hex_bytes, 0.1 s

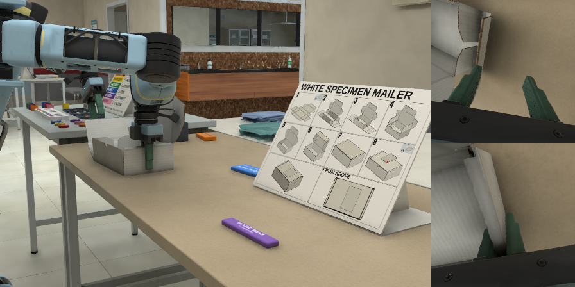R -195 306 1388, 0 100 0, 55 0 -84, 9. L -407 202 1708, 27 87 -40, -48 49 73, 59. Base. Camera 331, 0 17 98, 100 0 0

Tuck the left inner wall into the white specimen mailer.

800800800800800800EF58008398128787F7802759800800800
